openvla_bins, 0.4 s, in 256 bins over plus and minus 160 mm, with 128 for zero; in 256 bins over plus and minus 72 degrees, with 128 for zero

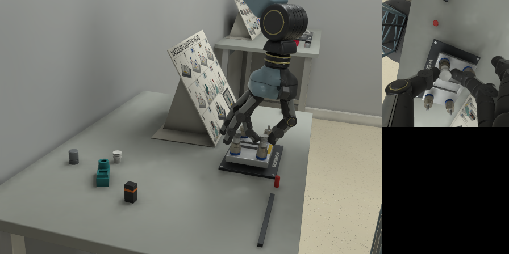R 182 21 1078, -10 93 35, -99 -8 -8, 18, tips 0 -22 176, 30 94 176, 0 19 177, -30 96 176. Base. Camera 488, 5 -93 -35

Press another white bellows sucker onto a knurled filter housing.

128 118 125 128 128 128 47 128 122 128 128 134 126 128 134 128 128 134 125 128 128 128
